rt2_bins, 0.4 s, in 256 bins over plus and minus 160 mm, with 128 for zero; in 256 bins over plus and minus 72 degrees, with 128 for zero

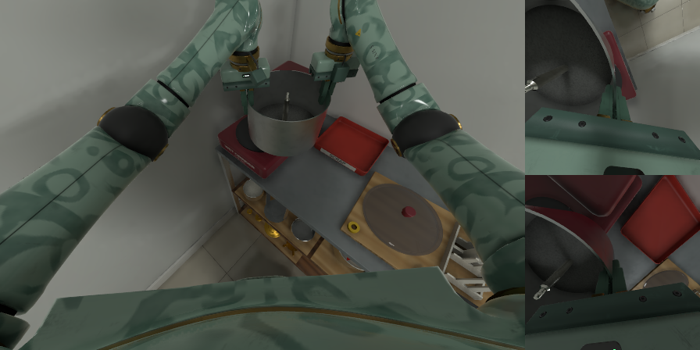R 605 -219 243, -1 0 -100, 10 -100 0, 3. L 577 4 244, -1 0 -100, -10 100 0, 3. Base. Head -4 58. Camera 145 -5 580, 53 -4 -85, -7 -100 0

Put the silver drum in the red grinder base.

0 128 128 128 128 128 128 255 128 128 128 128 128 128 255 152 126 135 128 128
